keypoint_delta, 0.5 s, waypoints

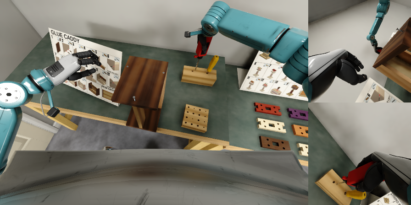R 225 447 540, 16 99 -2, 13 0 99, 34, tips -2 19 122, 22 64 125, 4 71 127. L -207 354 328, 42 65 63, -62 72 -32, 21, tips 15 -29 124, 21 -64 126, 4 -65 125. Base. Head 0 62. Camera 1478, 0 88 47, 100 0 0

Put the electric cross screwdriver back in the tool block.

R494500502503500521497500479t512547482i498472487m500478491 L500500500496503498502497501t500501500i500500500m500500500 B500500500
